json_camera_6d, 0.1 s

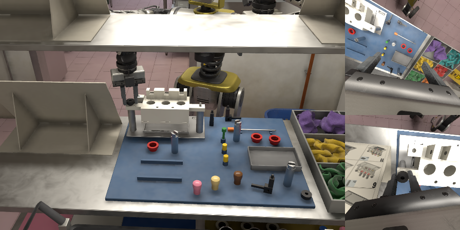R -151 -52 1209, 1 84 54, 97 -14 20, 29. L 273 -207 1078, 2 84 54, 99 -10 13, 110. Base. Camera 1637, -2 -84 -54
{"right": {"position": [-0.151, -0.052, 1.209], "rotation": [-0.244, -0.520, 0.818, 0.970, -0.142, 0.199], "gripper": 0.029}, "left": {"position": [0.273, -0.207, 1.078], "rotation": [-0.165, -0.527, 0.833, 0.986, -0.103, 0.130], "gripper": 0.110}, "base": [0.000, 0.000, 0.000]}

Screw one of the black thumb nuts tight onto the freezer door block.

{"right": {"position": [-0.150, -0.050, 1.209], "rotation": [-0.235, -0.522, 0.820, 0.972, -0.137, 0.191], "gripper": 0.024}, "left": {"position": [0.273, -0.207, 1.078], "rotation": [-0.165, -0.527, 0.833, 0.986, -0.103, 0.131], "gripper": 0.110}, "base": [0.000, 0.000, 0.000]}
